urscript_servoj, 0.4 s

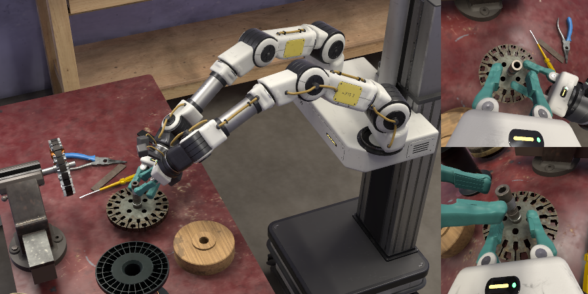R joints -17 65 3 55 -84 -18 -109, 716 103 77, 69 57 -44, 64 -77 0, 40. L joints -8 53 -19 61 -118 -40 -69, 719 134 126, 62 -36 -70, -50 -87 0, 40. Torso joints 519. Camera 1015 1470 1347, -27 -72 -63, -93 36 -1
servoj([-0.2897, 1.1358, 0.0544, 0.9647, -1.4626, -0.3187, -1.9026]) # right
rq_move(113) # right
servoj([-0.1319, 0.9243, -0.3271, 1.0613, -2.0582, -0.6919, -1.2042]) # left
rq_move(113) # left
set_torso([0.519])

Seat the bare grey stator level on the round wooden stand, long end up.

servoj([-0.3193, 1.2077, 0.0107, 0.8492, -1.5520, -0.3256, -1.7673]) # right
servoj([-0.1348, 0.9755, -0.3314, 0.9990, -2.0616, -0.6924, -1.1785]) # left
